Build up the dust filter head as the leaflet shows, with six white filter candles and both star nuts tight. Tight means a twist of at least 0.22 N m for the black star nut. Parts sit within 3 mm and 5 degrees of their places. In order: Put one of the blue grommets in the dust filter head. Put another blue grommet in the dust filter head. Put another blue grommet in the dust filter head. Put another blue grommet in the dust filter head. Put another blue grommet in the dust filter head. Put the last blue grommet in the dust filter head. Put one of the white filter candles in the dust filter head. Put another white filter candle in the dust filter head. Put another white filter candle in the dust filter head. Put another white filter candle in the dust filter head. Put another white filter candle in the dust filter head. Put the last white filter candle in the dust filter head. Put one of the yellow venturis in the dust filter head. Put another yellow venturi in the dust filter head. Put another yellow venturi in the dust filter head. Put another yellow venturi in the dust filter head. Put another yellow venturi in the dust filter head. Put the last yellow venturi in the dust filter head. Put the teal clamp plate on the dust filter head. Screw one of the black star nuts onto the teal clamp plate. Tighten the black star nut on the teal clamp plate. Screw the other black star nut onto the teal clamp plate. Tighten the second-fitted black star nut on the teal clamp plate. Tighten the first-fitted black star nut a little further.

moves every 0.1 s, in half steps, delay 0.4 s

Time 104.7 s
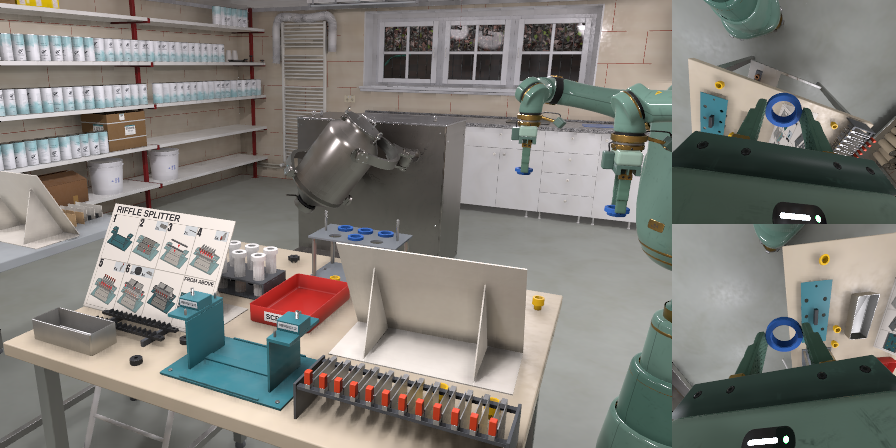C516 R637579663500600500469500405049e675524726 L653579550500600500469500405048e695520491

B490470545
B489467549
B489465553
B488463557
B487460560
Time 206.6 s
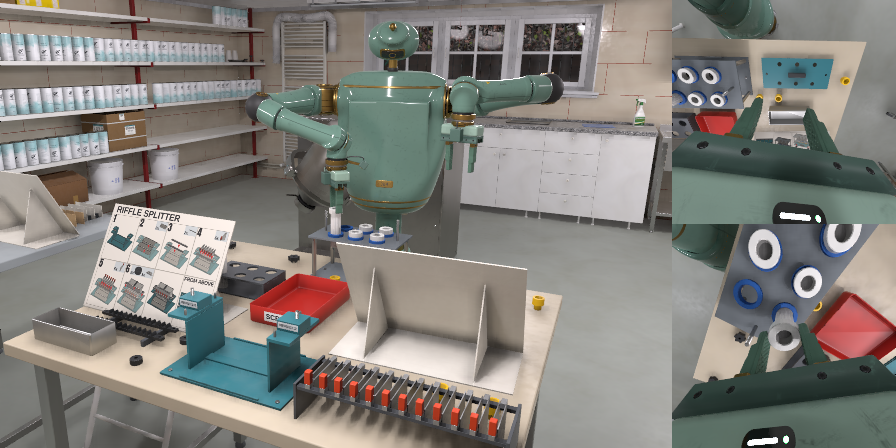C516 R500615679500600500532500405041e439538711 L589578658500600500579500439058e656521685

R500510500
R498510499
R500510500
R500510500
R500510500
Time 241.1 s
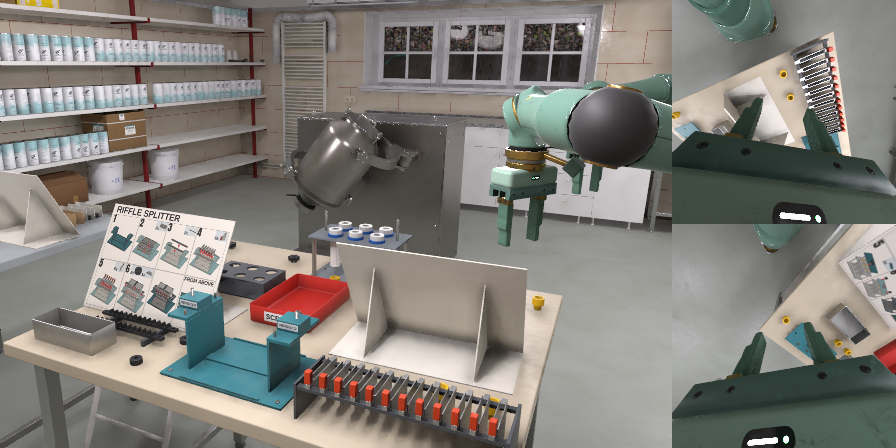C516 R652579592500600500413500451054e721517609 L579578487500600500413500451058e576521414

B501548474
B501546475
B500544476
B500543477
B500541478
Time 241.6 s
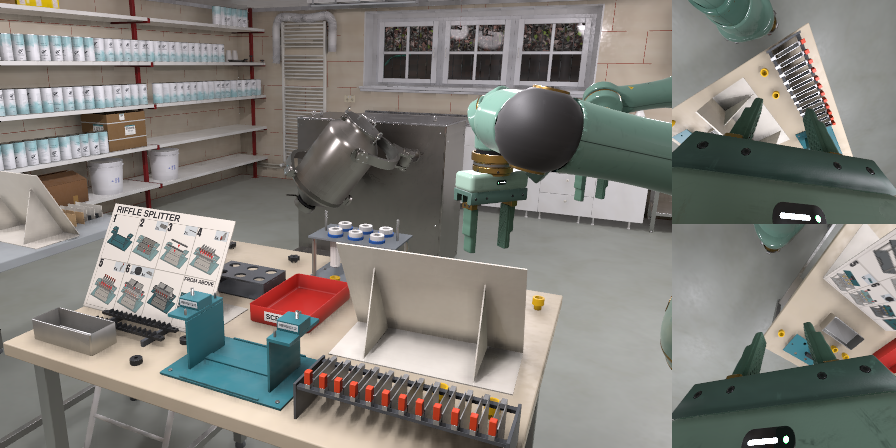C516 R646579571500600500408500462054e717517583 L561578476500600500408500462058e552521405

B500540479
B501538480
B501535481
B500533482
B500531483
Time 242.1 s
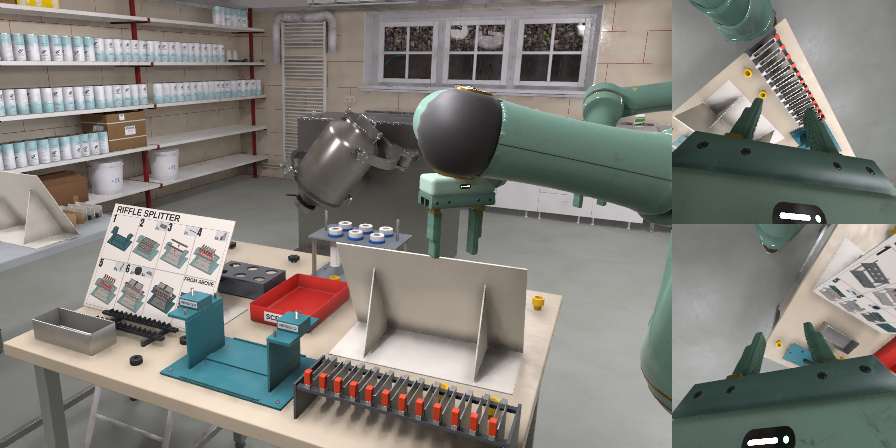C516 R639579556500600500404500471054e711517561 L546578469500600500405500470058e530521398

B500529484
B500527485
B500525487
B500523488
B500520489
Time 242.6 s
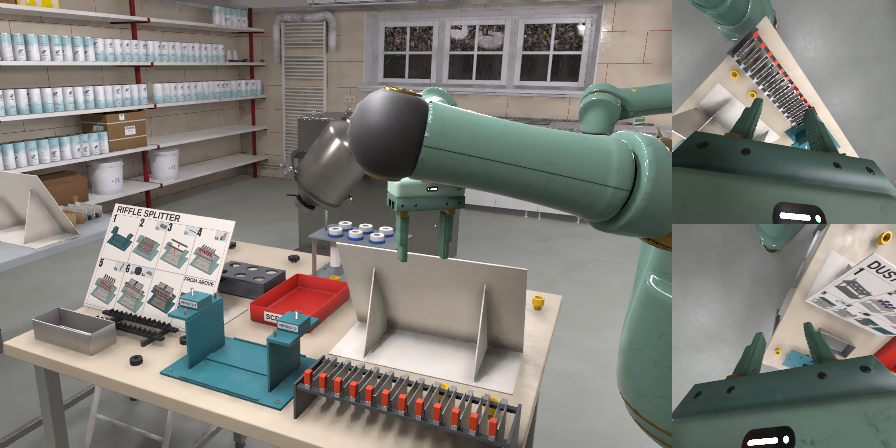C516 R633579544500600500403500478054e705517544 L533578464500600500403500477058e513521395

B500517491
B500515492
B500512493
B500510495
B500508496
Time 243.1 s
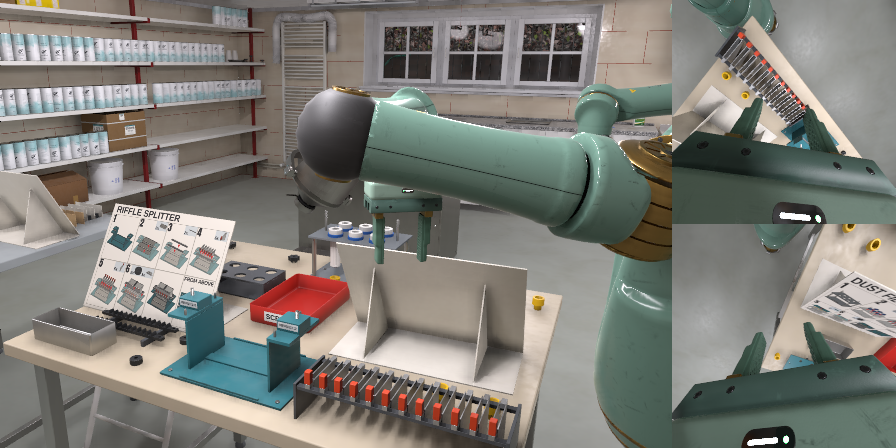C516 R628579536500600500402500483054e700517533 L524578462500600500402500482058e500521394

B500505497
hold
hold
L508502509500502500495
L514506517
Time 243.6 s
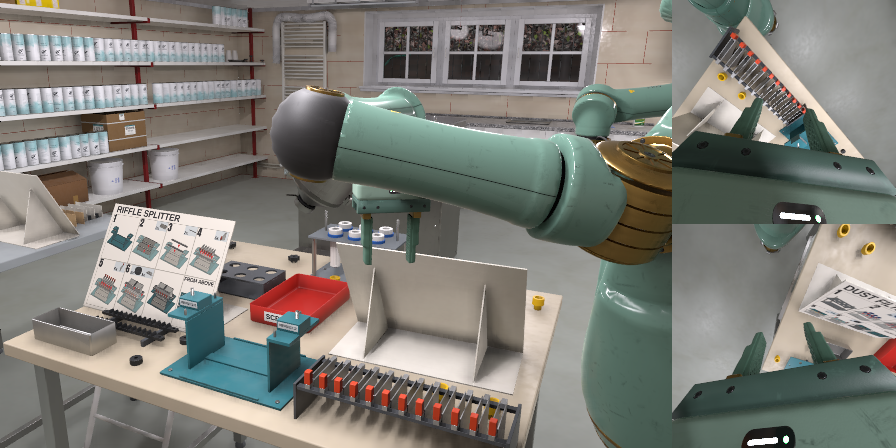C516 R626579533500600500401500485054e698517527 L520578460500600500401500485058e494521393

L521510528500504500497
L528514539500506500500
L538520552500508500500
L547524562500508500500
L552524566502510501500
